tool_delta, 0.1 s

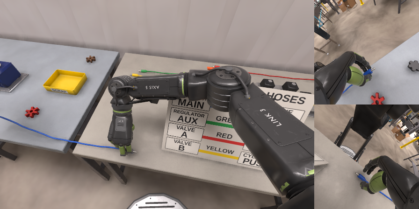R -100 543 233, 0 100 3, -8 3 -100, 29, tips 15 24 125, 23 69 125, 6 69 125, -10 40 66, -22 39 59. L -631 494 332, -10 98 16, 29 -13 95, 10, tips 15 -36 124, 24 -61 125, 6 -60 125, -10 -43 56, -22 -42 51. Base. Camera 599, 0 79 61, 100 0 0

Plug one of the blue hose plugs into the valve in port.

R500501503500500501501t500500500i500500500m500500500r500500500l501500499 L500500500500500500490t502479492i498510497m500512495r500500500l500500500 B500500500
